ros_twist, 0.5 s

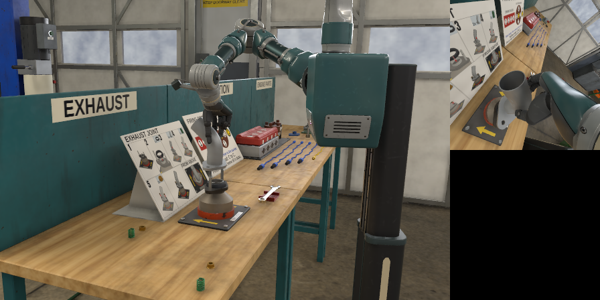R 386 -213 262, 0 0 -100, -27 -96 0, 42, tips 15 17 124, 25 75 125, 5 73 125, -10 43 56, -22 42 51. Base. Camera 220 1088 491, 10 -98 -20, -99 -10 2

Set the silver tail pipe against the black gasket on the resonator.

twist: {linear: {x: -0.003, y: -0.004, z: -0.002}, angular: {x: 0.06, y: 0.07, z: 0.05}}
gripper: {position: 0.027}
thumb: {thumb_x: 0.000, thumb_y: 0.000, thumb_z: 0.000}
index: {index_x: 0.000, index_y: 0.000, index_z: 0.000}
middle: {middle_x: 0.000, middle_y: 0.000, middle_z: 0.000}
ring: {ring_x: 0.000, ring_y: 0.000, ring_z: 0.000}
little: {little_x: 0.000, little_y: 0.000, little_z: 0.000}
cmd_vel: {linear: {x: 0.000, y: 0.000}, angular: {z: 0.000}}
